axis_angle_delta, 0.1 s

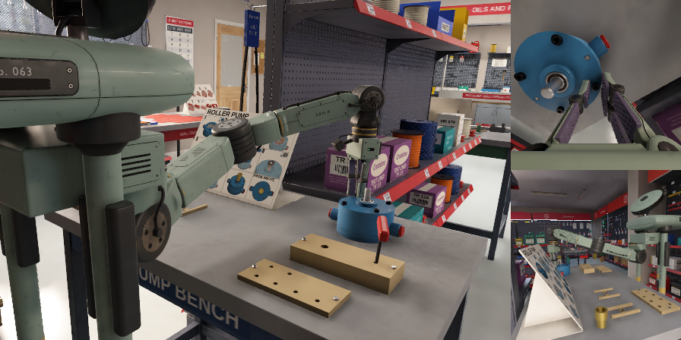R 839 -160 98, 0 0 -100, 61 79 0, 18. Base. Camera -161 -561 399, 78 58 -24, 61 -79 3

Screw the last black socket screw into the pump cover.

position: 0.0 -0.1 0.1; rotation: 0.00 0.00 1.00 25.5
